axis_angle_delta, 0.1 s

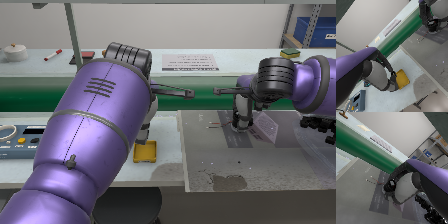R 572 -444 50, 9 -13 -99, 55 -82 16, 49, tips 26 43 217, 41 118 219, 11 118 218, -17 72 101, -38 72 91. L 730 -120 88, 6 4 -100, -67 74 -1, 7, tips 29 -58 196, 31 -104 198, 11 -79 110, -18 -75 98, -39 -73 89. Camera 226 309 626, 56 -60 -57, -72 -69 1

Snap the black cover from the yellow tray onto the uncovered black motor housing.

right position: 0.0 0.0 2.0; rotation: 0.10 0.84 -0.53 0.1; gripper: 3.4; thumb: 0.2 2.3 -0.6; index: -0.2 -1.3 -0.3; middle: 0.0 -1.1 -0.4; ring: -0.1 0.2 -0.2; little: 0.0 0.2 -0.2
left position: -0.3 -0.3 0.4; rotation: 0.55 -0.69 -0.47 8.5; gripper: 0.0; thumb: 0.2 -1.7 -0.6; index: 0.3 1.5 -0.7; middle: 0.0 0.0 0.0; ring: 0.0 0.0 0.0; little: 0.1 0.0 0.0
